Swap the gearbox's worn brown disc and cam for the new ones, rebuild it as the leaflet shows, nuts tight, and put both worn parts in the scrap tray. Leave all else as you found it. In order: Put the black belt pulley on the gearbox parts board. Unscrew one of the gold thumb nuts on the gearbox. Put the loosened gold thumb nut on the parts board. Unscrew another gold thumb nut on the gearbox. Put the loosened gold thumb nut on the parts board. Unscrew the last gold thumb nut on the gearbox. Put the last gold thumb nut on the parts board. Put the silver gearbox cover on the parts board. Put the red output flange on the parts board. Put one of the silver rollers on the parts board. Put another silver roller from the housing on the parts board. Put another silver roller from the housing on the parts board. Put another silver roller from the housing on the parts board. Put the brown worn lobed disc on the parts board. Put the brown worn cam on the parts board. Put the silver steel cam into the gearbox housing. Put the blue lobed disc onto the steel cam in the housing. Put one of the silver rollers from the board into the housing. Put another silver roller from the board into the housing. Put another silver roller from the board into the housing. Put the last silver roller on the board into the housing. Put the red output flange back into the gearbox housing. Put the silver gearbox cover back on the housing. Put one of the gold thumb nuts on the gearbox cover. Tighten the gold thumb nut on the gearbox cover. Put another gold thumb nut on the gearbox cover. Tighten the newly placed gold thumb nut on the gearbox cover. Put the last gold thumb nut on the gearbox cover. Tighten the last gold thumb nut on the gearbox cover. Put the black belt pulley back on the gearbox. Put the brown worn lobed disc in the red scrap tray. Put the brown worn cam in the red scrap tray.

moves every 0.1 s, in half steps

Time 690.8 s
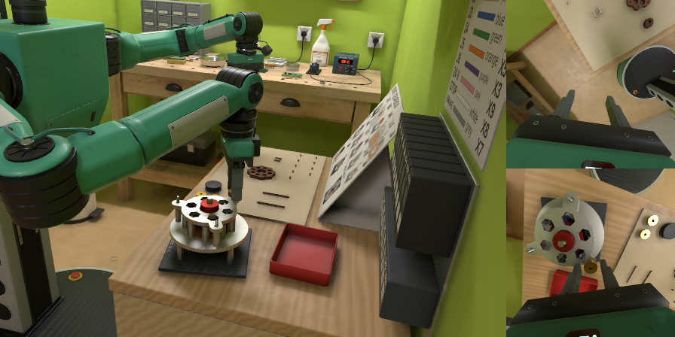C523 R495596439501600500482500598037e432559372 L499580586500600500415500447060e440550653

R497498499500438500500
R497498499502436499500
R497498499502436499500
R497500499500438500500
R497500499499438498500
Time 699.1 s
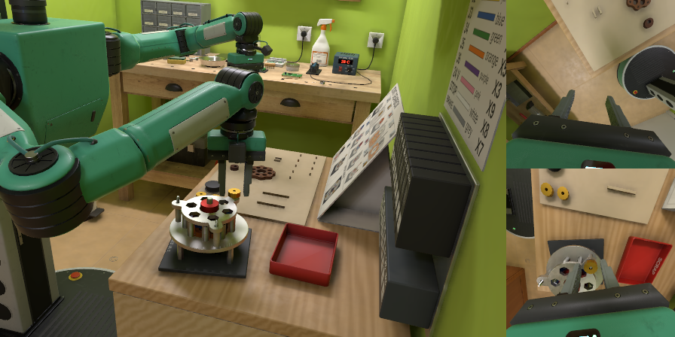C523 R495596439500600500599500512037e433563373 L499580586500600500415500447060e440550653

R497500499502438499500
R497500499499436498500
R497498499499436498500
R499498498500436500500
R499498498500438500500
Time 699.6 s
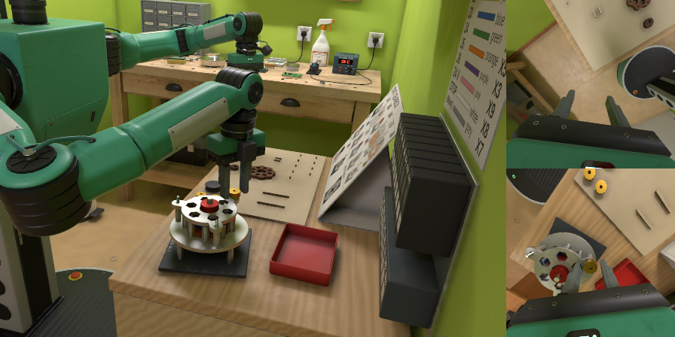C523 R495596439500600500576499565037e432562373 L499580586500600500415500447060e440550653

R498500501500438500500
R496498499500436500500
R497498499500436500500
R497498499499438498500
R497500499502438499500
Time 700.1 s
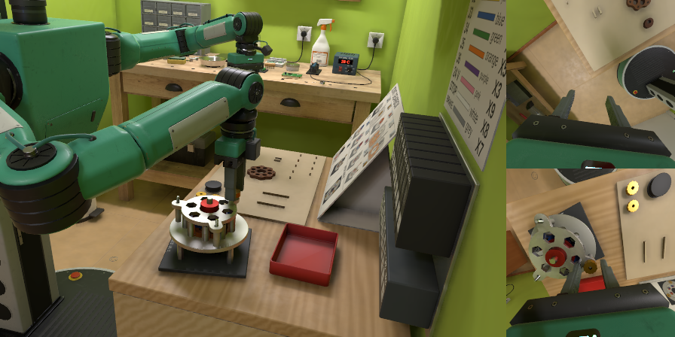C523 R495596439501600500529499596037e432561373 L499580586500600500415500447060e440550653

R497498497502436499500
R499498496500436500500
R497498499499438498500
R497498499499438498500
R497498499500436500500
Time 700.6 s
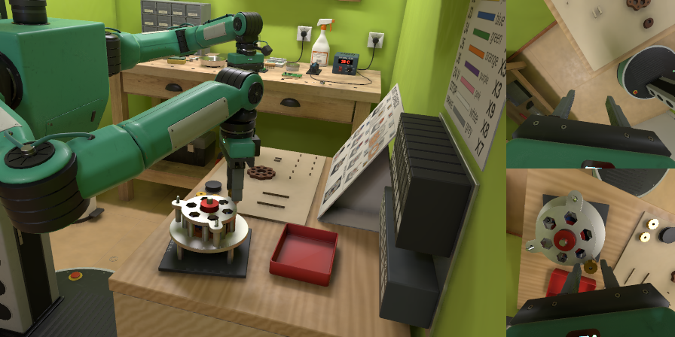C523 R495596439500600501471499596037e432561372 L499580586500600500415500447060e440550653

R497498499500436500500
R497498499500438500500
R497498499500438500500
R497498499500436500500
R497500499500436500500
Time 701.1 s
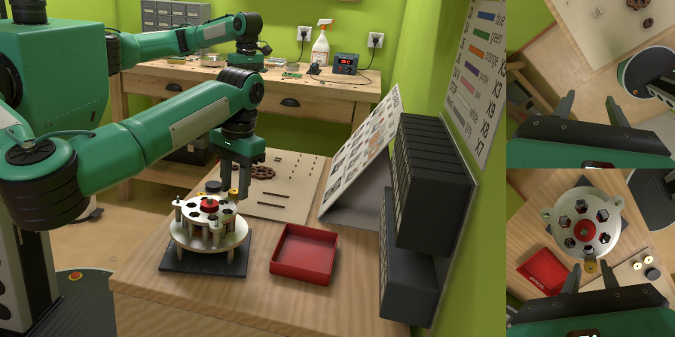C523 R495596439500600501423499564037e432560372 L499580586500600500415500447060e440550653

R497500499500438500500
R497498499502438499500
R496498499502436499500
R496498499499436498500
R497498499499452498500
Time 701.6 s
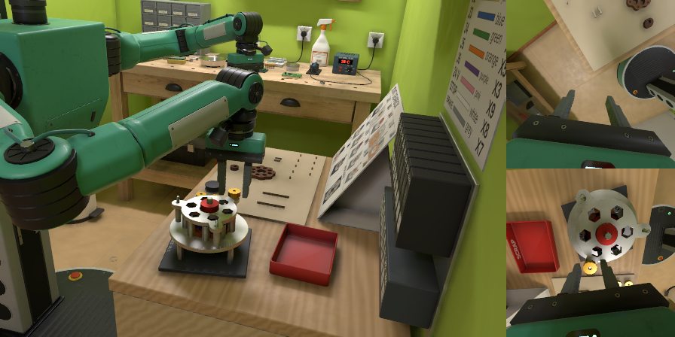C523 R495596439500600500401500512037e432559372 L499580586500600500415500447060e440550653

R499498498500476500500
hold
hold
hold
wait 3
R498498501500500500496
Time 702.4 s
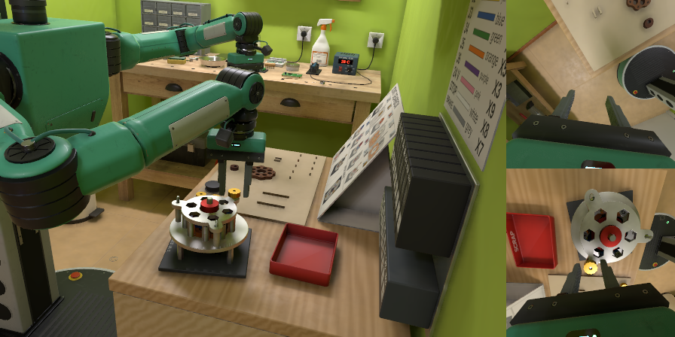C523 R495596439500600500400500506037e432559372 L499580586500600500415500447060e440550653

hold
R497498499500500500496
hold
R497500499500500500496
hold
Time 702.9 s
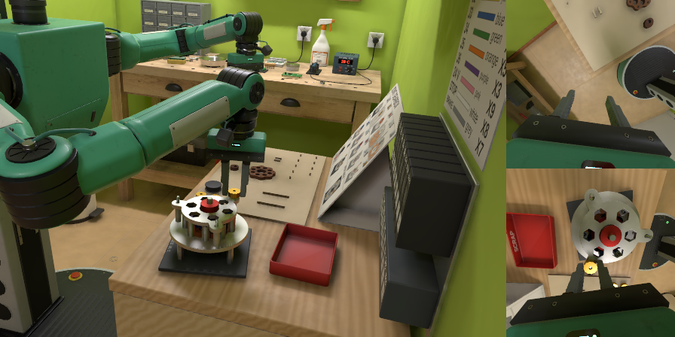C523 R495596439499600500400499506025e432559373 L499580586500600500415500447060e440550653

R497498499502500499496
R497498499
R497498499500500500496
hold
R497498499500500500496
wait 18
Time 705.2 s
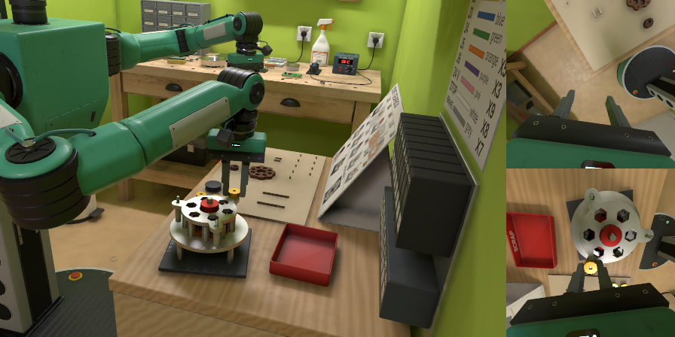C523 R495596439499600501400499506024e432559372 L499580586500600500415500447060e440550653

R497498499500518500500
R497498499500550500500
R497498499500572500500
R497498499500580500500
R497498499500582500500
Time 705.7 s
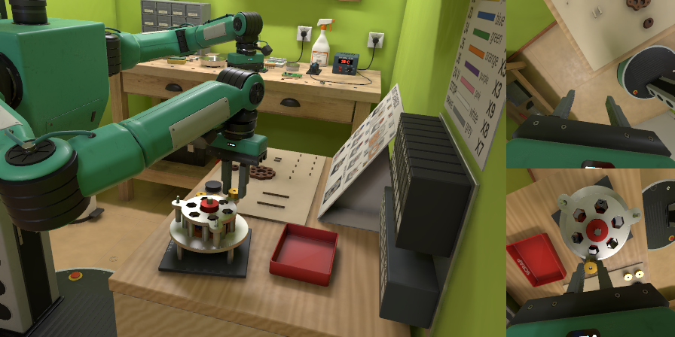C523 R495596439500600501413499550024e432560372 L499580586500600500415500447060e440550653

R497498499500582500500
R497498499500582500500
R497498499500582500500
R497498499500582500500
R497498499500582500500
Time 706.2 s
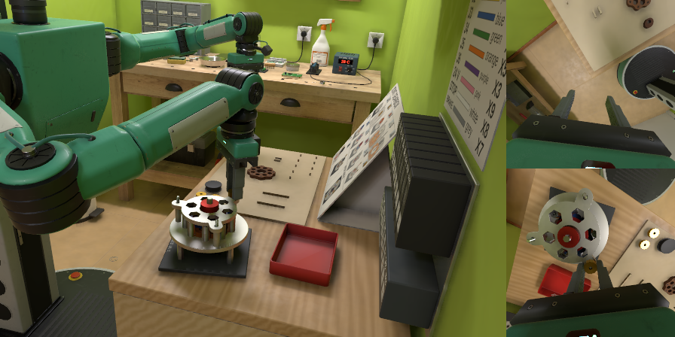C523 R495596439500600501470499596024e432561373 L499580586500600500415500447060e440550653

R497498499500580500500
R497498499500580500500
R497498499500582500500
R497498499500582500500
R497498499500582500500
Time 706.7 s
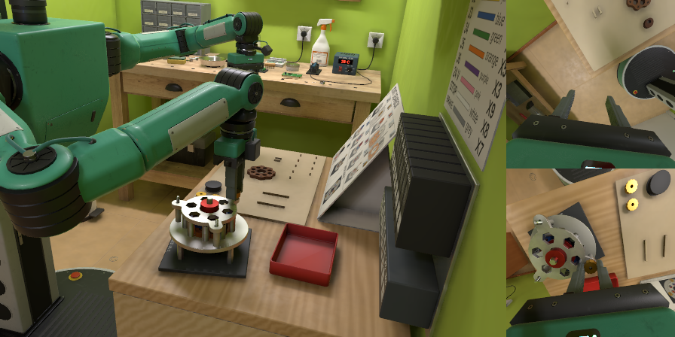C523 R495596439501600500543499590024e432563373 L499580586500600500415500447060e440550653

R497498499503582501500
R497498499503582501500
R497498499500582500500
R497498499500582500500
R497498499500580500500
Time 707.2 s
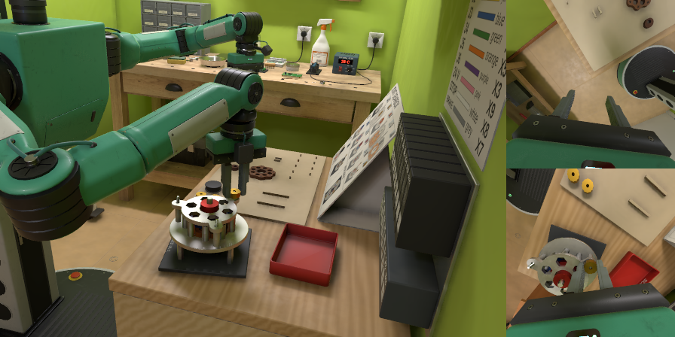C523 R495596439501600500593499537024e432564373 L499580586500600500415500447060e440550653

R497498499500580500500
R497498499500564500500
R497498499500532500500
hold
hold
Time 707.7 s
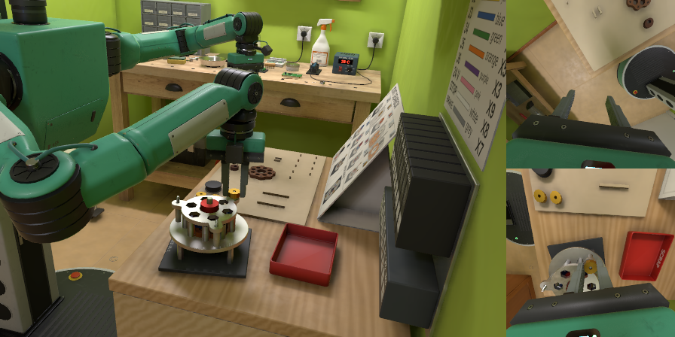C523 R495596439501600500600499494024e433565374 L499580586500600500415500447060e440550653

R497498499500500500515
R497498499500500500513
hold
hold
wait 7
R497498499500486500500
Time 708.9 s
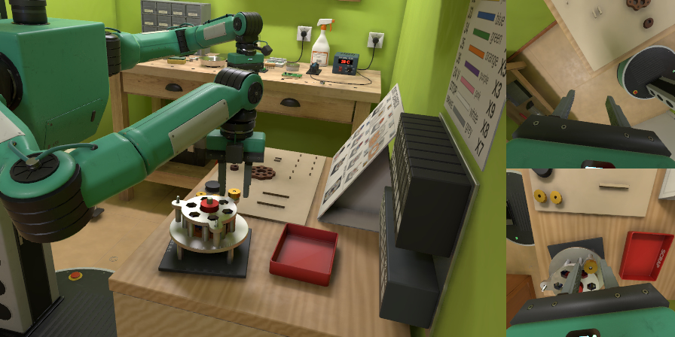C523 R495596439501600500600499494037e433565374 L499580586500600500415500447060e440550653

R497498499500462500500
R497498499500444500500
R497500499500436500500
R497500499501436497500
R497498499501438497500
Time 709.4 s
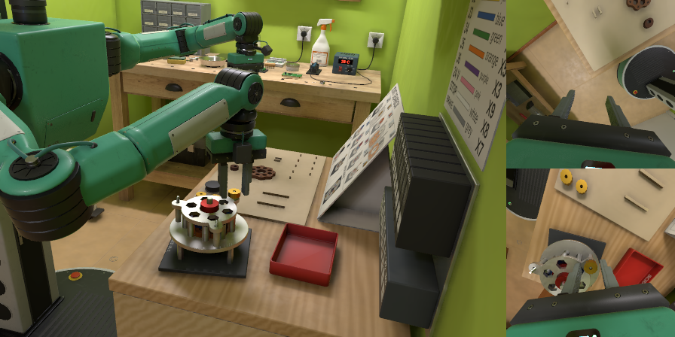C523 R495596439501600500592499540037e432564373 L499580586500600500415500447060e440550653

R497498499500438500500
R499498498500436500500
R500500500500436500500
R497498499499438498500
R497498499499438498500
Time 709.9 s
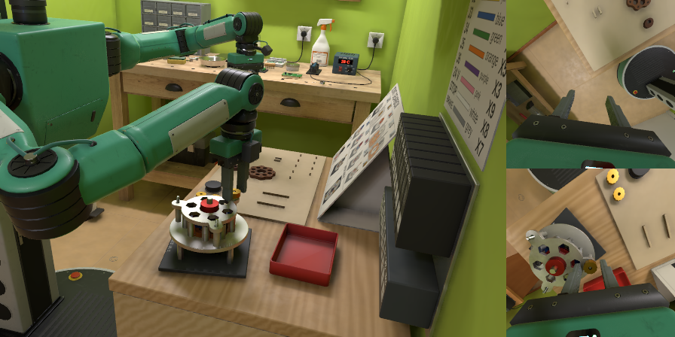C523 R495597439501600501555499584037e432563373 L499580586500600500415500447060e440550653

R497498499500436500500
R497498499500436500500
R497498499500436500500
R497498499500438500500
R497498499500438500500
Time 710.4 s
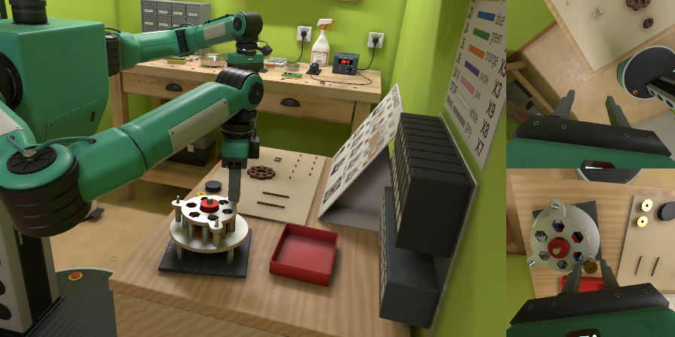C523 R495596439500600501499499600037e432562373 L499580586500600500415500447060e440550653

R496498499502436499500
R496500499502436499500
R497500499499438498500
R499498498499438498500
R497498499500436500500
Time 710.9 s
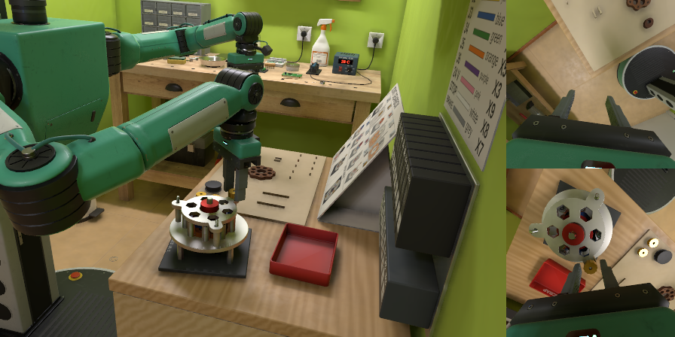C523 R495596439500600501445499583037e432562373 L499580586500600500415500447060e440550653

R497498499500436500500
R497498499500438500500
R497498499500438500500
R497498499500438500500
R499498498499436498500
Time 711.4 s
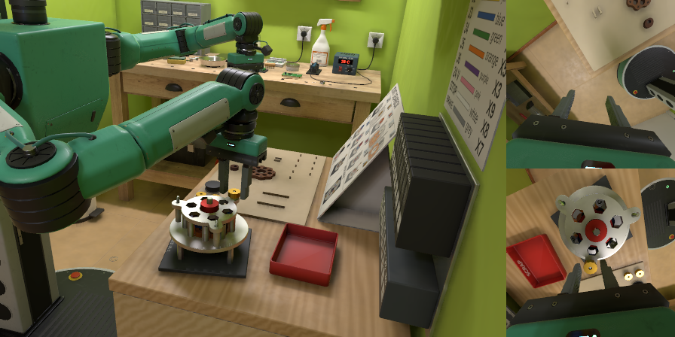C523 R495596439499600501408499539037e432561373 L499580586500600500415500447060e440550653

R499498498499436498500
R497498499500450500500
hold
R497500499500494500500
hold
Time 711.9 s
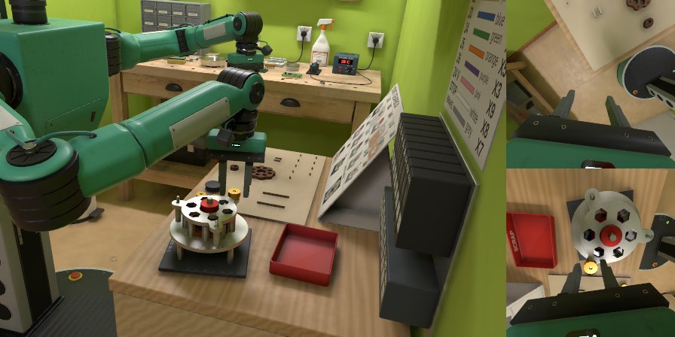C523 R495596439500600500400499506037e432560373 L499580586500600500415500447060e440550653

hold
hold
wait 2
R497498499502500499496
hold
R497498499500500500496
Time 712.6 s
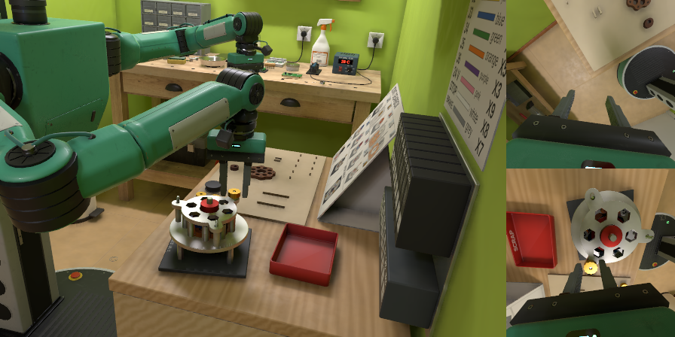C523 R495597439500600501400500506033e432560372 L499580586500600500415500447060e440550653

hold
R497498499500500500496
hold
R497498499500500500496
hold
R497498499500500500496
hold
hold
R497498499500500500505
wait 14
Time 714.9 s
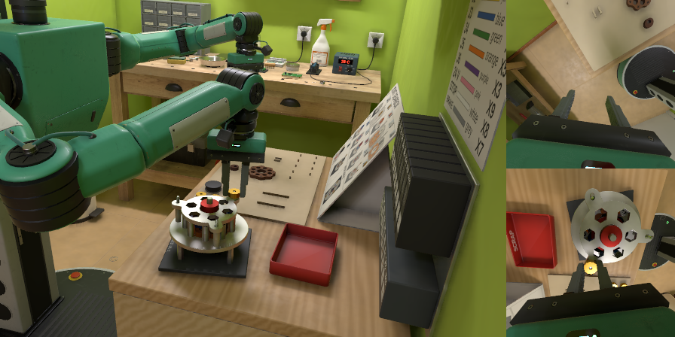C523 R495596439499600501400499506023e432560373 L499580586500600500415500447060e440550653

R497498499500518500500
R497498499500550500500
R497498499500574500500
R497498499500580500500
R497498499500582500500
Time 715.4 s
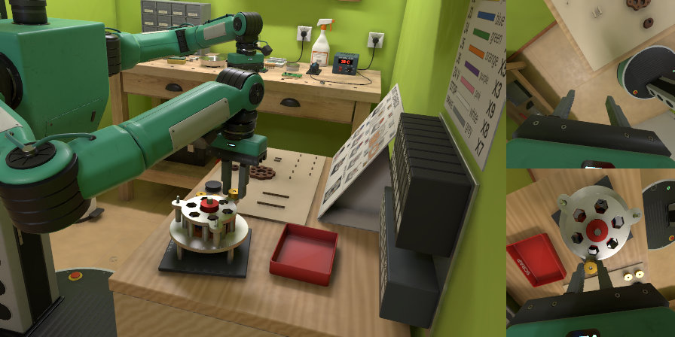C523 R495596439500600501413499549023e432561373 L499580586500600500415500447060e440550653

R497498499500582500500
R497498499500582500500
R497498499500582500500
R497498499500582500500
R497498499500580500500
